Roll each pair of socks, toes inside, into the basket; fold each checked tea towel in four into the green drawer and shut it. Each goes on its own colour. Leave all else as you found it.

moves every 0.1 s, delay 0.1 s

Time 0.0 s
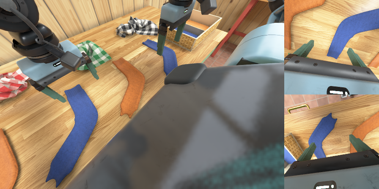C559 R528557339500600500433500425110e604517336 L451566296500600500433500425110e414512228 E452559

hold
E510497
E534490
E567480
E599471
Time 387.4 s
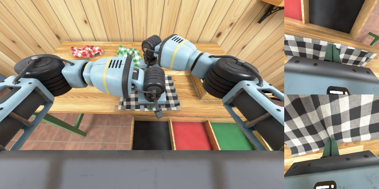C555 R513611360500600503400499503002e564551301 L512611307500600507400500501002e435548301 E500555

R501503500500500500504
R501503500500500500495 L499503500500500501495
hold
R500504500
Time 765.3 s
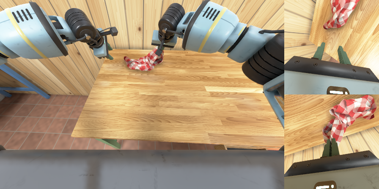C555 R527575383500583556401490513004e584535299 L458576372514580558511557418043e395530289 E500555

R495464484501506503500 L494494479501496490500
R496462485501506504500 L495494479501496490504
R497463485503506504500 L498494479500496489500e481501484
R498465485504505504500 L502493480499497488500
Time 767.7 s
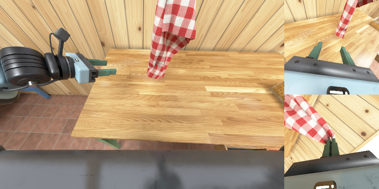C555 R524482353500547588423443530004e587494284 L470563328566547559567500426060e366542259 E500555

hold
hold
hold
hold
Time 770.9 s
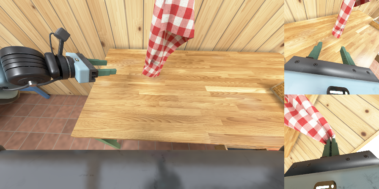C555 R524482353500547588423443530004e587494284 L470563329566547559567500426060e366541260 E500555

hold
hold
hold
hold
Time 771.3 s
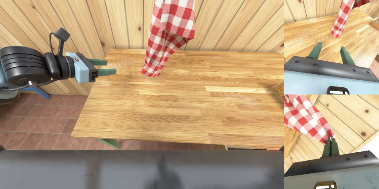C555 R524482353500547588423443530004e587494284 L470563329566547559567500426060e366541260 E500555

hold
hold
hold
hold
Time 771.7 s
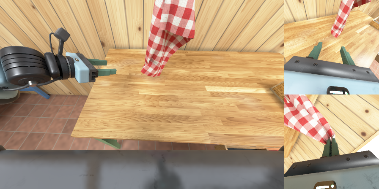C555 R524482353500547588423443530004e587494284 L470563329566547559567500426060e366541260 E500555

hold
hold
hold
hold
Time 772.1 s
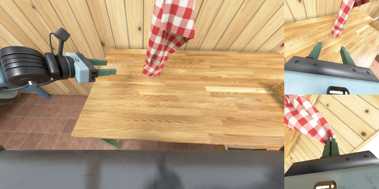C555 R524482353500547588423443530004e587494284 L470563329566547559567500426060e366541260 E500555

hold
hold
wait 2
L510493503501506497500
L519487506503511495500
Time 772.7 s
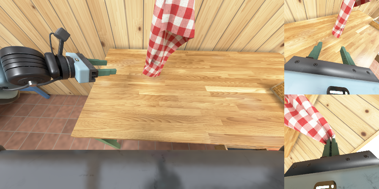C555 R524482353500547588423443530004e587494284 L471562329567546559566500425060e366541260 E500555

L523484507504512495500
L524484508504512495500e511493517
L524485508503512494500
L524487508503512494500
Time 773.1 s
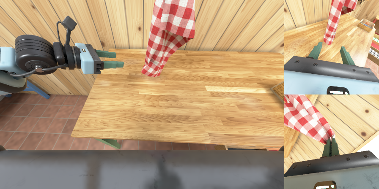C555 R524482353500547588423443530004e587494284 L481555332580538547551500414060e370540266 E500555

R500499500 L525490507503510495500
L526491507503510495500
L527492507502510495500
L525493506502509495500
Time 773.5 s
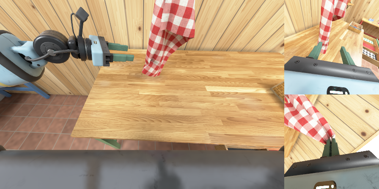C555 R524481353500547588423443530004e587494284 L492551335589529535536500407060e377541274 E500555

L515496504501506497500
hold
L500500500
hold
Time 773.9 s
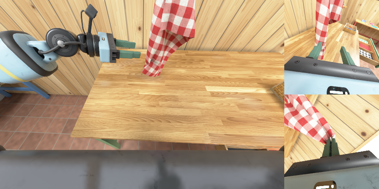C555 R524481353500547588423443530004e587494284 L497549337592526529530499405060e383546279 E500555

hold
L500500500
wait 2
L505493503500500500494
L511485507501499500487
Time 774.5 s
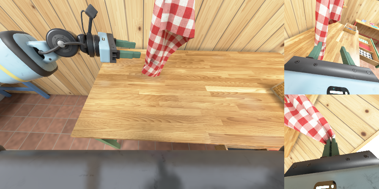C555 R524481353500547588423443530004e587494284 L497549337592526529530500405060e383546279 E500555

L514480508
L514480508500500499494
L514481508500500499500e513487510
L514482509500500500493
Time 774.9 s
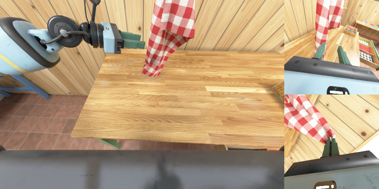C555 R524481353500547588423443530004e587494284 L503542340592525529530500405041e387542284 E500555

L516484509501500500500
L518488509501500499492
L520491509
L520495508
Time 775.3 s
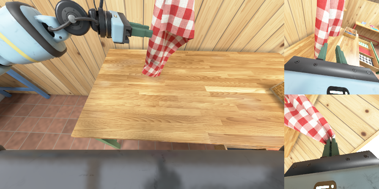C555 R524482353500547588423443530004e587494284 L510536344592524529530501405026e394538289 E500555

L513498505
hold
L499500500
hold
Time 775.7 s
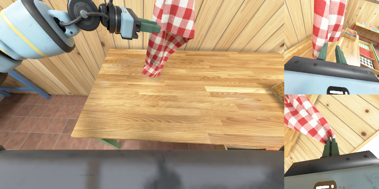C555 R524482353500547588423443530004e587494284 L515534346593524529530501405026e399537292 E500555

hold
hold
hold
hold
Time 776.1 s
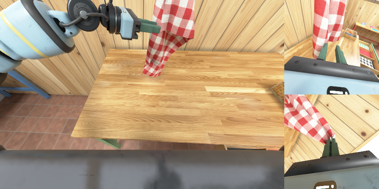C555 R524482353500547588423443530004e587494284 L515534346593524530530501405026e399537292 E500555

hold
hold
hold
hold
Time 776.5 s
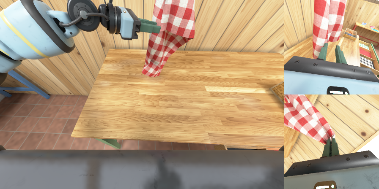C555 R524482353500547588423443530004e587494284 L515534346593524530530501405026e399537292 E500555

hold
hold
R500500500501503504500 L498500499
R500500500501505508500 L496500497500500500504
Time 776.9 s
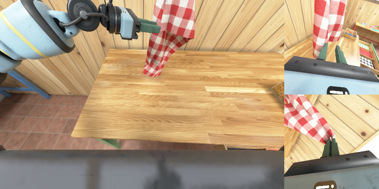C555 R524482353500547588423443530004e587494284 L515534346593524530530501405026e399537292 E500555

R500500499500505510500 L494500497
R500500499500505510500 L495500497
R500500499500505509500 L496500497
R500500500500505509500 L495500498499500500504
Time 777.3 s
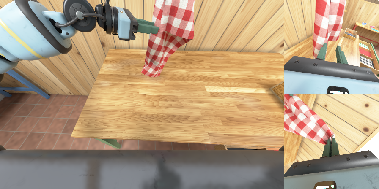C555 R524482353500547588434434535004e587495285 L513534345592524530530501405030e397537291 E500555

R500500500501505509500 L494500498
R500500500501505510500 L495501497
R500499499500505510500 L496501497
R500499500500505509500 L496500497500500501504
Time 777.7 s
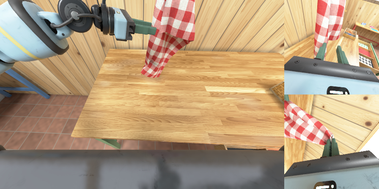C555 R524482353501546589447425539004e587496286 L511534344592524529530500405034e395537289 E500555

R500500500500505509500 L495500498
R500501500500505510500 L495500498
R500501500501505509500 L496500497
R500500500501505509500 L496500497500500500504
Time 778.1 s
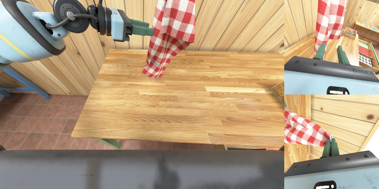C555 R524482353500547588461419543004e587497286 L509535343592525530530500405038e393537288 E500555

R499500499500505509500 L495500497
R499500499500505510500 L495500498
R500500500500505510500 L495500498
R501500500500505509500 L495500497500500500504
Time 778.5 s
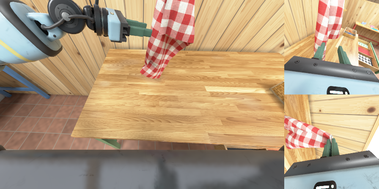C555 R524482353501546589476414545004e586498287 L507534342592525530531500405042e392537287 E500555

R500500500500505509500 L495500497
R500500499501505509500 L495500498
R500500500501505509500 L495500498
R501499500500505510500 L495500498500500500504
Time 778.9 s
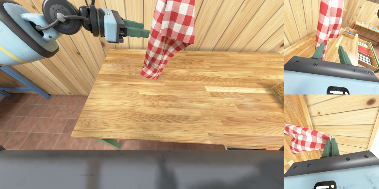C555 R524482353501546589492412546004e586498288 L505534341592525530531500405046e390538286 E500555

R500499500500505510500 L495500498
R500500500500505509500 L495500499
R500500500500503505500
L499500500
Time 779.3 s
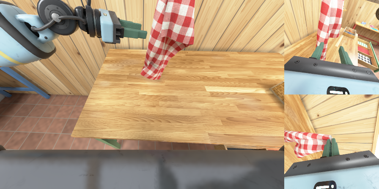C555 R524482353501546589507412546004e586499288 L503535340592525530531500405050e388538284 E500555

hold
R500500500
hold
hold
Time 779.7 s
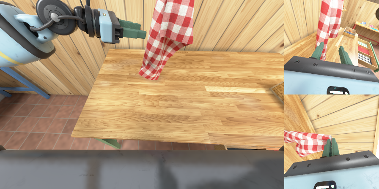C555 R524482353501546589509412546004e586499288 L502535340592525530531500405050e388538284 E500555

hold
hold
hold
hold
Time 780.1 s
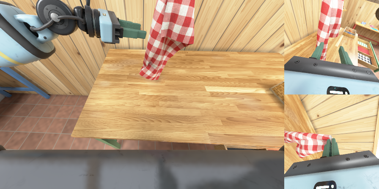C555 R524482353501546589509412546004e586499288 L502535340592525530531500405050e388538284 E500555

hold
hold
hold
hold
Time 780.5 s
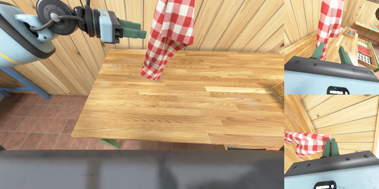C555 R524482353501546589509412546004e586499288 L502535340592525530531500405050e388538284 E500555

hold
hold
hold
hold
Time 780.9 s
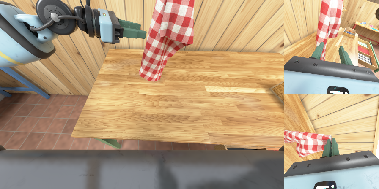C555 R524482353501546589509412546004e586499288 L502535340592525530531500405050e388538284 E500555

hold
hold
hold
hold
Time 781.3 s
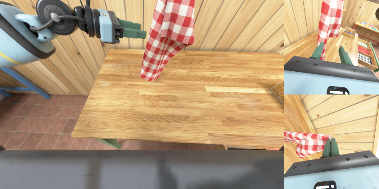C555 R524482353501546589509412546004e586499288 L502535340592525530531500405050e388538284 E500555

hold
hold
hold
hold
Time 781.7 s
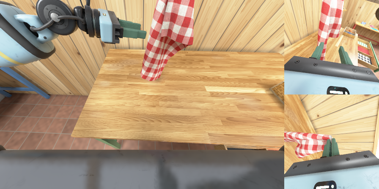C555 R524482353501546589509412546004e586499288 L502535340592525530531500405050e388538284 E500555

hold
hold
hold
hold
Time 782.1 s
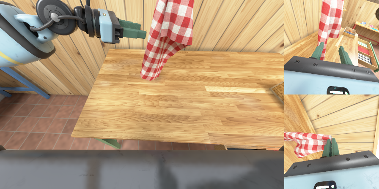C555 R524482353501546589509412546004e586499288 L502535340592525530531500405050e388538284 E500555

hold
hold
hold
hold
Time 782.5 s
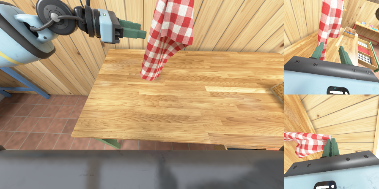C555 R524482353501546589509412546004e586499288 L502535340592525530531500405050e388538284 E500555

hold
hold
hold
hold
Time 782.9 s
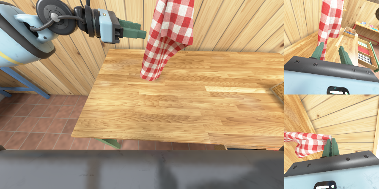C555 R524482353501546589509412546004e586499288 L502535340592525530531500405050e388538284 E500555

L505502499500501499500
L510504499500501498495
L513504500
L513503501501501499500
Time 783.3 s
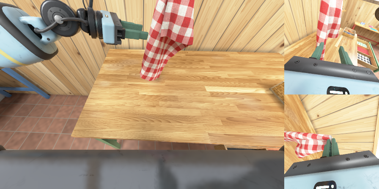C555 R524482353501546589509412546004e586499288 L504535340593523529530500405049e389539285 E500555

L512503501501501498500
L510504502500501498495
R500500500 L511503501
L512502500501500499500e507498505
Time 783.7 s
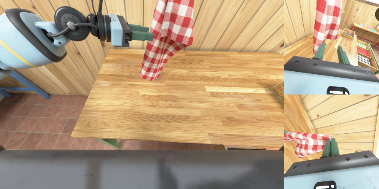C555 R524482353501546589509412546004e586499288 L510537340594521528528500404040e392541288 E500555

L512503500501501498500e507499505
L512504500501501498494e508503505
L511504502500501498500e508504505
L510505502e508505505
